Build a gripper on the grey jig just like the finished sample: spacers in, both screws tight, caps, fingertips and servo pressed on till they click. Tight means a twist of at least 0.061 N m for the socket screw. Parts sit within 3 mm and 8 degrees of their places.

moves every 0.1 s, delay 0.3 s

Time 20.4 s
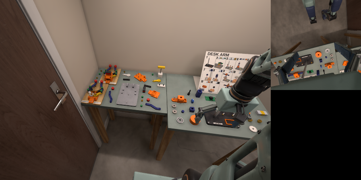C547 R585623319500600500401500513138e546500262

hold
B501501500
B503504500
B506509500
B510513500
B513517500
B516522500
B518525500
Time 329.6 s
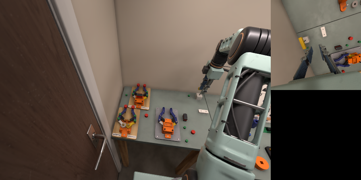C547 R606646391499600499484499401029e573540320

R506520507
R501518502
R501512501501500499500
R500507500
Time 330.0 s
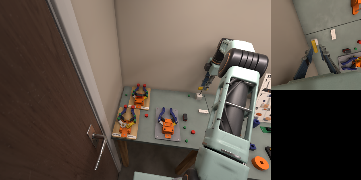C547 R614649403499600499488499401028e578557328

hold
R500500500
hold
hold
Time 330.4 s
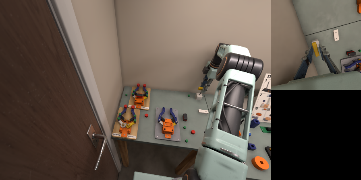C547 R615656404500600499488499401028e578560329

hold
R499500501500500500472
hold
hold
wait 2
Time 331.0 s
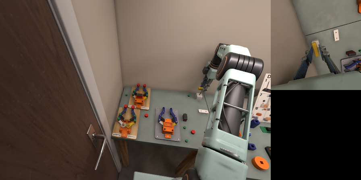C547 R615656404500600499488499401027e578560329

hold
hold
hold
hold
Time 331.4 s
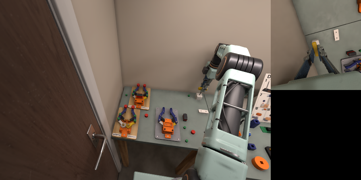C547 R615656404500600499488499401015e578560329

hold
R500494500
R500486500
R500478499
R500472498
R496470494
R491473489
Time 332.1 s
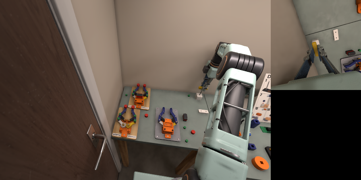C547 R615654404500600500488500401014e578559328

R483483482
R477493475
R474497471
R474497471
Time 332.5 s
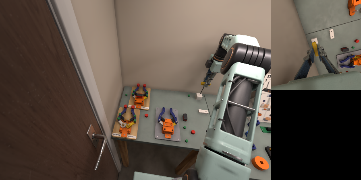C547 R613642401500600500488500401014e576549325

R474498472
R474498475
R472499475
R472499476
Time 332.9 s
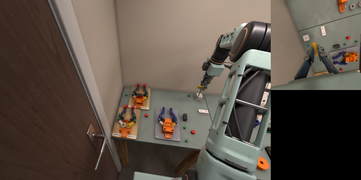C547 R602640390501600500488500401014e570533316

R471499476
R471499476
R471500476
R471501476
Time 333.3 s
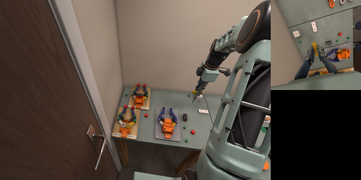C547 R592639380500600500488500401014e564523308

R472500476
R473499476
R472499476
R472500476
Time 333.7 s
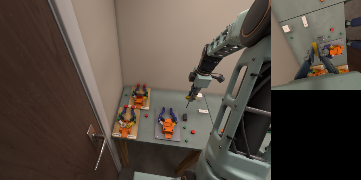C547 R579639369500600500488500401014e557515301

R472500476
R473500475
R472500474
R472500475
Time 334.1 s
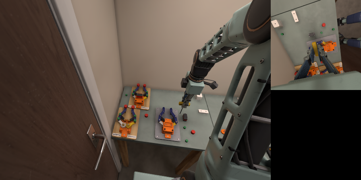C547 R567639358500600500488500401014e552510293

R472500475
R474501477
R477502480
R481504485
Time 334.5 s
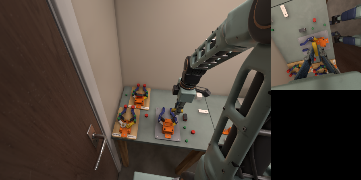C547 R555639347500600500488500401014e546505285

R490507491
R496509497
R500507500
hold
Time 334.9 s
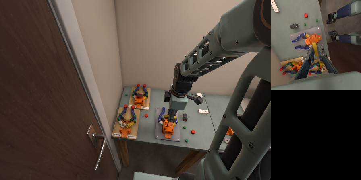C547 R544640337500600500488500401014e543503280

R500500500
hold
hold
hold
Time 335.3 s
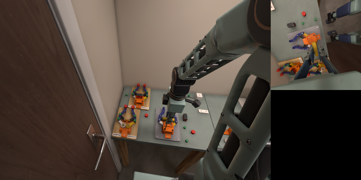C547 R543643336500600499488499401014e543504282

hold
hold
R499500500
R499501500
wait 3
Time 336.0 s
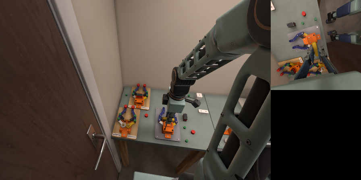C547 R543643336500600499488499401014e543504282

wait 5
R500499500
hold
R500499500
hold
hold
hold
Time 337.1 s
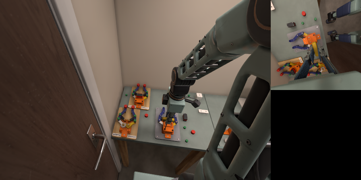C547 R543643336500600499488499401014e543504282

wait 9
R500501500
R500502500
hold
R500501500
R500501500
R500502500
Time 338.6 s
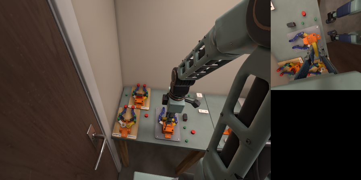C547 R543643336500600499488499401014e543504282

hold
R500501500
R500501500
R500502500
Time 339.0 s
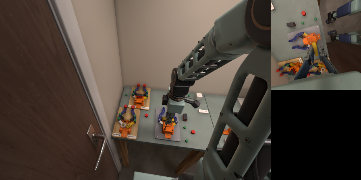C547 R543644336500600499488499401014e543504283

hold
R500501500
R500501500
hold
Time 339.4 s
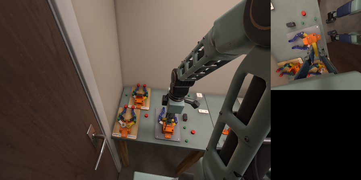C547 R543645336500600499488499401014e543504283

R500500500
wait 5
R500501500
R500502500
hold
hold
hold
R501502500
hold
hold
hold
hold
R500501500
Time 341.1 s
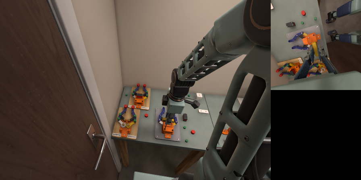C547 R543645336500600499488499401014e543504283

hold
R500502500
hold
R499502500
hold
R500501500
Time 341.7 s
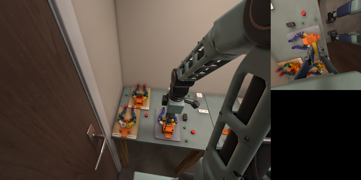C547 R543645336500600499488499401014e543504284

hold
R500502500
R500502500
hold
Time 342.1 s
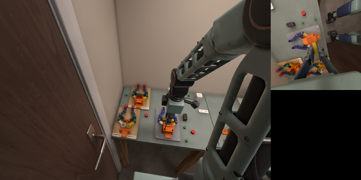C547 R543645336500600499488499401014e543504283

hold
R500502499
hold
R500501500
hold
R500502500
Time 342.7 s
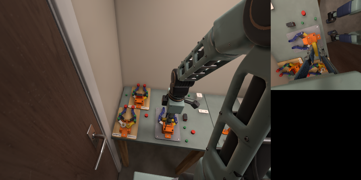C547 R543645336500600500488500401014e543504283

R500502500
hold
R500502501
hold
hold
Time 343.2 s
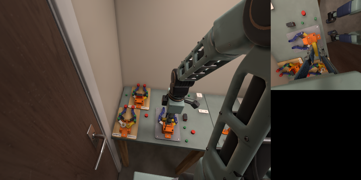C547 R543645336500600500488500401014e543504283

R500501500
hold
R500502500
hold
hold
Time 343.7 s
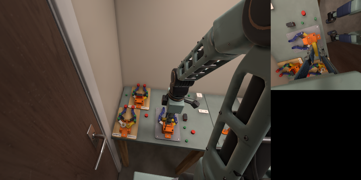C547 R543645336500600499488499401014e543505284

hold
R500501500
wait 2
R500499500
hold
R500498500
R501497499501500501500
hold
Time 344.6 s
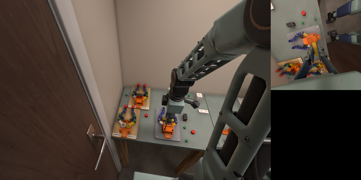C547 R543644336500600499488499401014e543504283

hold
hold
hold
hold
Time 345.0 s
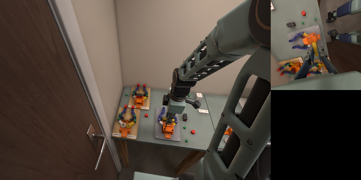C547 R543644336499600500488500401014e543504282

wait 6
R500501500
R500502500
R500503500
R500502500
R500502500
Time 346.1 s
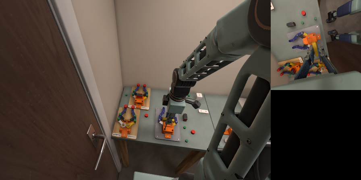C547 R543644336499600500488500401014e543504282

R500502500
R500503500
R500500500
hold
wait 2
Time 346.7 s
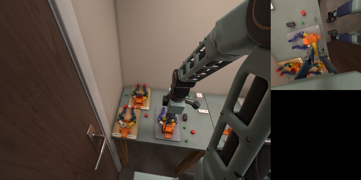C547 R543645336499600500488500401014e543504283

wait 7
R500501500
R500502500
hold
R500502500500502500500
R500502500500505500500
R500502500500507500500
R500502500500508500500
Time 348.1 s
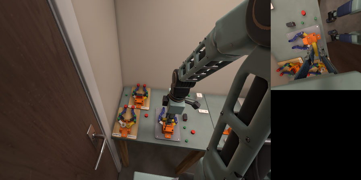C547 R543645336499600500488500401014e543504283

R500501500500508500500
R500502500500509500500
R500502500500509500500
R500501500500508500500
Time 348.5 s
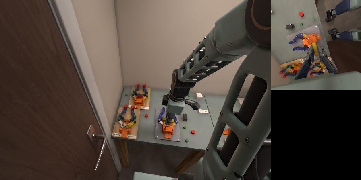C547 R543645336499600500480500402014e543504283

R500502500500508500500
R500502500500508500500
R500501500500508500500
R500501500500508500500
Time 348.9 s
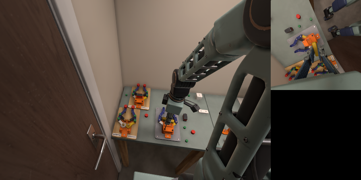C547 R543645336499600501467500406014e543504283

R500502500500508500500
R500502500500508500500
R500502500500508500500
R500502500500508500500
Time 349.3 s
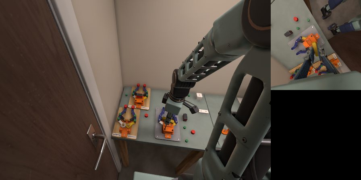C547 R543645336499600501457500410014e542504283

R500501500500508500500
R500501500500508500500
R500502500500509500500
R500502500500509500500
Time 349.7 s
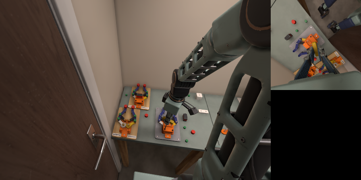C547 R543645336499600501445500416014e542504283

R500502500500508500500
R500501500500508500500
R500502500500508500500
R500502500500508500500
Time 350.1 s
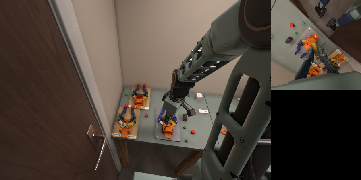C547 R543645336500600501435500424014e541504283

R500501500500508500500
R500501500500508500500
R500502500500508500500
R500502500500508500500
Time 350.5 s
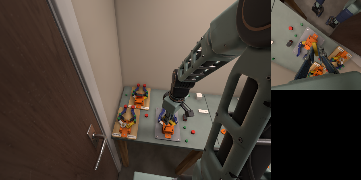C547 R543645336500600501426500432014e541504283

R500502500500509500500
R500502500500508500500
R500501500500508500500
R500501500500508500500
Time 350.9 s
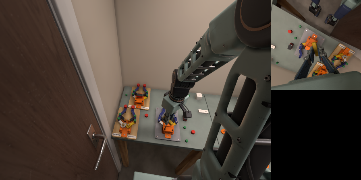C547 R543645336500600501419500442014e540504283

R500502500500508500500
R500502500500509500500
R500502500500509500500
R500501500500508500500
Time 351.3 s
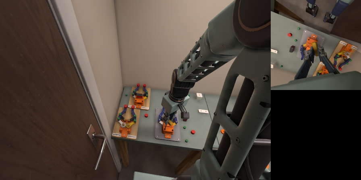C547 R543645336500600501412500452014e540504283

R500502500500508500500
R500502500500508500500
R500501500500508500500
R500502500500508500500
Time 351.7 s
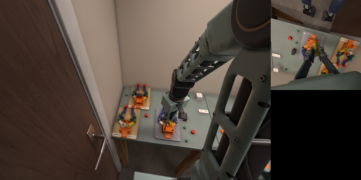C547 R543645336500600501407500462014e539504283

R500502500500508500500
R500501500500508500500
R500501500500508500500
R500502500500508500500
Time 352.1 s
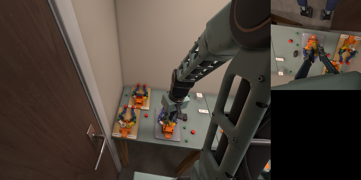C547 R543645336500600501403500475014e538504283

R500502500500508500500
R500502500500508500500
R500501500500509500500
R500502500500509500500
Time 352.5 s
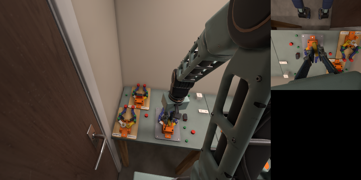C547 R543645336500600501401500487014e538504283

R500502500500508500500
R500501500500508500500
R500501500500508500500
R500502500500508500500
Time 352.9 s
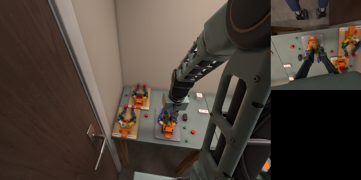C547 R543645336500600501400500499014e537504283

R500502500500508500500
R500502500500508500500
R500501500500508500500
R500502500500508500500
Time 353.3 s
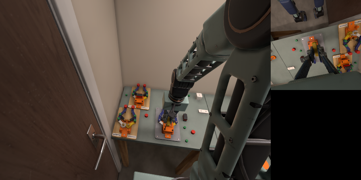C547 R543645336500600501401500511014e537504283

R500502500500508500500
R500501500500508500500
R500501500500508500500
R500502500500508500500
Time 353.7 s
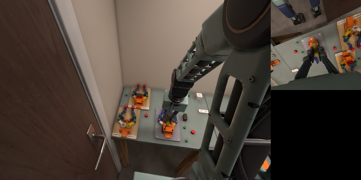C547 R543645336500600501402500522014e536504283

R500502500500508500500
R500502500500508500500
R500501500500508500500
R500502500500509500500
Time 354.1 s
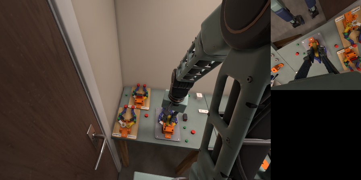C547 R543645336500600501406500535014e536504283

R500502500500509500500
R500501500500508500500
R500501500500508500500
R500502500500508500500
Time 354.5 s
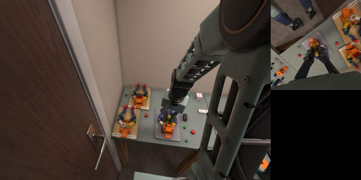C547 R543645336501600501411500546014e535504283

R500502500500508500500
R500502500500508500500
R500502500500508500500
R500501500500508500500
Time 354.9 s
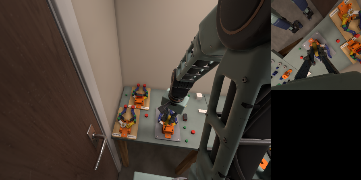C547 R543645336501600501418500557014e535504283

R500502500500508500500
R500502500500508500500
R500501500500508500500
R500502500500508500500
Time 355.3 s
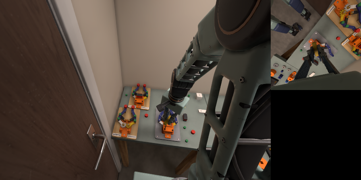C547 R543645336501600501425500566014e534504283

R500502500500508500500
R500502500500508500500
R500501500500508500500
R500501500500508500500
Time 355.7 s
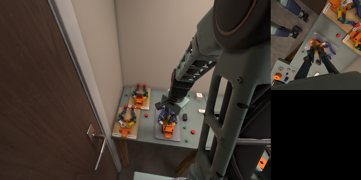C547 R543645336501600501434500575014e534504283

R500502500500508500500
R500502500500508500500
R500502500500508500500
R500502500500508500500
